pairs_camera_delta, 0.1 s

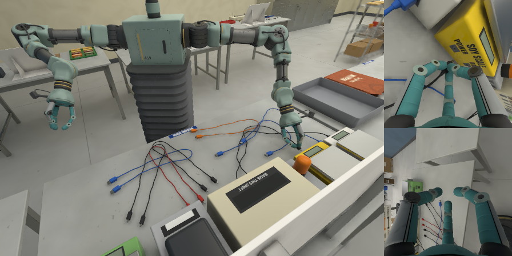R -540 -8 750, -3 99 -14, 8 15 99, 27, tips 0 -21 146, 19 11 147, -18 11 147. L 478 75 846, 25 96 -9, 18 -14 -97, 4, tips 0 6 144, 11 -4 146, -12 -4 146. Base. Camera 670, -4 -77 -63

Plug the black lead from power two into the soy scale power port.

R: position x=+0 y=+0 z=+0 | L: position x=+7 y=+6 z=-2 rotation rx=-2.9 ry=-6.3 rz=-6.0 grip=-2 thumb thumb_x=+0 thumb_y=-8 thumb_z=-4 index index_x=-24 index_y=+7 index_z=-15 middle middle_x=+25 middle_y=+7 middle_z=-16 | base forward=+0 left=+0 turn_left=+0.0
